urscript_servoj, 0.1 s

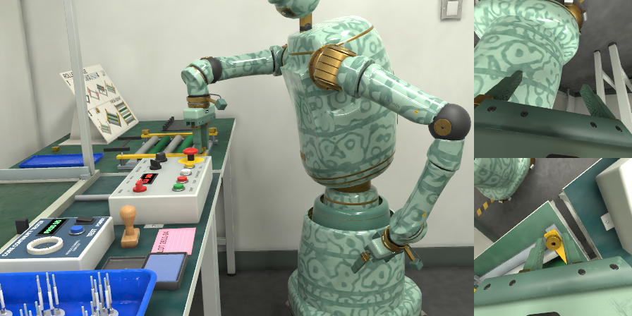R joints 103 -2 -87 84 122 -113 -25, 487 84 821, 0 0 -100, 53 85 0, 33. L joints -49 43 -19 96 141 -21 30, 28 258 485, 23 -59 -77, 93 37 -1, 110. Torso joints 166. Base. Camera 547 1545 1165, -11 -96 -25, -99 12 -4
servoj([1.7969, -0.0363, -1.5231, 1.4628, 2.1359, -1.9710, -0.4446]) # right
rq_move(178) # right
servoj([-0.8481, 0.7581, -0.3251, 1.6793, 2.4627, -0.3708, 0.5281]) # left
rq_move(0) # left
set_torso([0.166])
set_base([0.000, 0.000, 0.0000])

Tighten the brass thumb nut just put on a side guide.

servoj([1.7322, -0.0455, -1.4498, 1.4584, 2.1170, -2.0721, -0.8958]) # right
